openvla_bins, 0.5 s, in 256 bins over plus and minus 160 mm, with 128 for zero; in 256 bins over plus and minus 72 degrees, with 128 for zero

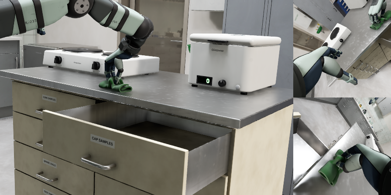R -106 -52 1208, -5 98 19, -80 -15 58, 8, tips 11 32 102, 14 52 105, 3 52 105, -10 49 102. L -383 -217 1227, -5 98 20, -61 13 -78, 81, tips 13 10 103, 18 -89 104, 3 -89 105, -11 -90 102. Camera 388, 5 -98 -20

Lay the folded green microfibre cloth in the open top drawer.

125 88 113 128 128 128 0 128 129 127 128 128 128 128 127 128 128 126 128 128 128 128 128 128 128 255 128 128 128 128 128 128 128 128 128 128 128 128
